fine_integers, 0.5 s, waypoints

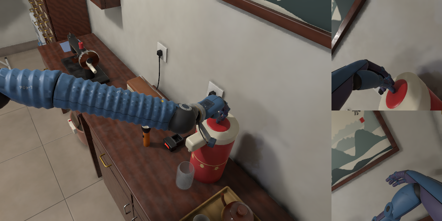R 803 -171 1372, 44 87 -24, 90 -44 3, 116, tips 15 -27 139, 23 111 142, 6 111 142, -11 111 137. L 897 380 1123, 53 8 -84, -83 -13 -54, 1, tips 15 -35 144, 23 -50 142, 6 -50 142, -10 -51 137. Camera 386 22 1722, 43 57 -69, 82 -57 4
80295,-17127,137199,-17459,-11131,-13984,11620,1503,-2702,13872,2304,11069,14224,606,11095,14215,-1056,11149,13747,89655,37956,112265,-20303,17348,-5135,51,1475,-3485,14379,2285,-5041,14196,595,-5031,14179,-1028,-5119,13741

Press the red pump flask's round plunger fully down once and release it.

80190,-17108,137286,-17442,-11135,-14005,11620,1502,-2701,13872,2305,11069,14224,607,11094,14215,-1056,11148,13747,89727,37979,111911,-20288,17356,-5113,1179,1497,-2033,14380,2282,-5131,14192,626,-5050,14213,-1030,-5170,13742
